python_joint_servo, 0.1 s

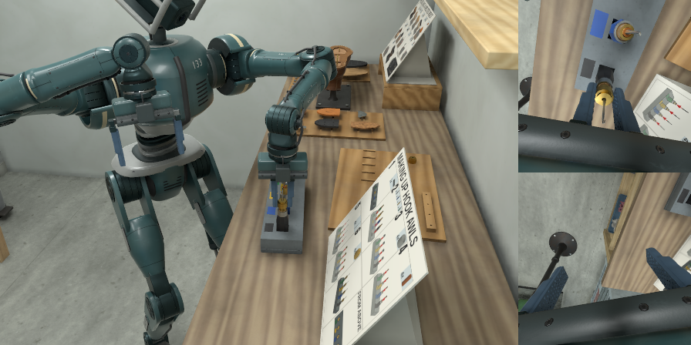R joints 115 50 -86 107 -75 103 -106, 428 -217 1115, 14 0 -99, 26 97 4, 110. L joints 101 17 -103 78 102 -83 23, 515 55 941, 0 0 -100, 59 80 0, 23. Torso joints 358. Base. Camera 1298 -543 1565, -72 49 -48, 57 82 -2
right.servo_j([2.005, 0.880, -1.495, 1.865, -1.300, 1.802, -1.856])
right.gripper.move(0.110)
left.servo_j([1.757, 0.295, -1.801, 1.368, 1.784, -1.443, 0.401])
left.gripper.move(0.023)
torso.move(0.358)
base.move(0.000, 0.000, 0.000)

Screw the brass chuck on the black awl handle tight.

left.servo_j([1.734, 0.302, -1.765, 1.374, 1.748, -1.457, -0.084])
left.gripper.move(0.013)
